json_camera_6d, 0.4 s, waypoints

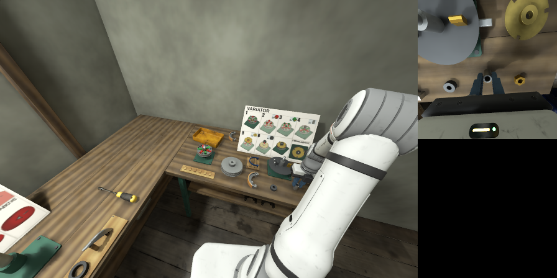R 448 230 705, 0 78 63, 96 18 -22, 19. Base. Camera 662, 0 -77 -63
{"arm": {"position": [0.448, 0.230, 0.705], "rotation": [0.283, -0.604, 0.745, 0.959, 0.179, -0.220], "gripper": 0.019}, "base": [0.000, 0.000, 0.000]}

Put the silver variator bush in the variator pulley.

{"arm": {"position": [0.442, 0.174, 0.665], "rotation": [0.283, -0.604, 0.745, 0.959, 0.179, -0.220], "gripper": 0.000}, "base": [0.000, 0.000, 0.000]}
